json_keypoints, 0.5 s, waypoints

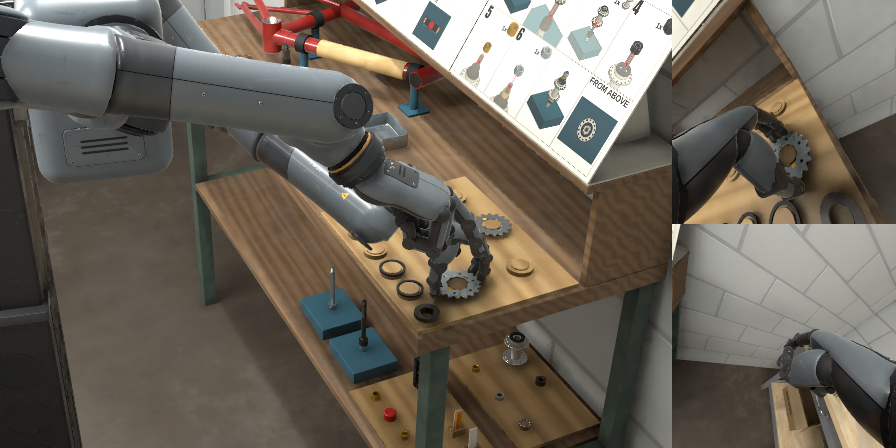R 378 -389 363, 9 -3 -100, 94 -34 9, 0, tips 35 77 95, 30 110 121, 6 40 65, -13 38 60. L 562 -16 28, -1 0 -100, -93 -37 1, 70, tips 17 -5 124, 28 -91 124, 6 -91 124, -13 -41 59. Base. Camera 53 -1368 1094, 19 81 -56, 97 -22 0
{"right": {"points": [367.6, -385.3, 482.7, 368.5, -385.2, 362.3, 387.2, -391.9, 364.0], "thumb": [34.7, 76.7, 94.5], "index": [29.5, 110.1, 120.6], "middle": [5.6, 39.9, 64.6], "ring": [-13.0, 37.6, 59.6]}, "left": {"points": [563.5, -15.3, 148.0, 520.4, -32.2, 28.6, 603.8, 1.2, 27.5], "thumb": [17.0, -4.8, 123.5], "index": [27.6, -91.2, 124.3], "middle": [5.6, -91.0, 124.4], "ring": [-13.4, -41.4, 58.8]}, "base": [0.0, 0.0, 0.000]}

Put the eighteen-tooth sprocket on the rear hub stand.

{"right": {"points": [367.5, -385.0, 482.7, 368.4, -384.9, 362.3, 387.1, -391.7, 364.1], "thumb": [34.8, 76.7, 94.5], "index": [29.4, 109.5, 120.3], "middle": [5.6, 39.9, 64.5], "ring": [-12.8, 37.6, 59.5]}, "left": {"points": [563.6, -15.0, 153.9, 527.2, -29.2, 34.3, 597.2, -1.2, 33.4], "thumb": [16.7, -10.0, 124.5], "index": [26.8, -86.6, 125.2], "middle": [5.6, -88.2, 124.6], "ring": [-13.3, -41.5, 58.7]}}
